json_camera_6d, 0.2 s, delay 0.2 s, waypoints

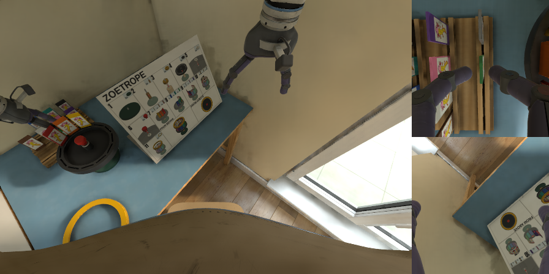R 119 -118 397, 0 50 86, -100 0 0, 126, tips 0 -74 146, 0 74 147. L -531 -49 575, 17 22 96, 81 53 -26, 18, tips 0 17 146, 0 -17 147. Base. Camera 1327, 0 -50 -86
{"right": {"position": [0.119, -0.118, 0.397], "rotation": [0.003, 0.863, -0.504, -1.000, 0.003, -0.001], "gripper": 0.126, "thumb": [0.000, -0.074, 0.146], "index": [0.000, 0.074, 0.147]}, "left": {"position": [-0.531, -0.049, 0.575], "rotation": [0.567, -0.820, 0.083, 0.806, 0.531, -0.262], "gripper": 0.018, "thumb": [0.000, 0.017, 0.146], "index": [0.000, -0.017, 0.147]}, "base": [0.000, 0.000, 0.000]}

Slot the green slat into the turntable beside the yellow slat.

{"right": {"position": [0.119, -0.118, 0.397], "rotation": [0.003, 0.864, -0.503, -1.000, 0.002, -0.002], "gripper": 0.126, "thumb": [0.000, -0.074, 0.146], "index": [0.000, 0.074, 0.147]}, "left": {"position": [-0.530, -0.039, 0.596], "rotation": [0.578, -0.812, 0.086, 0.799, 0.541, -0.261], "gripper": 0.011, "thumb": [0.000, 0.013, 0.146], "index": [0.000, -0.012, 0.147]}, "base": [0.000, 0.000, 0.001]}
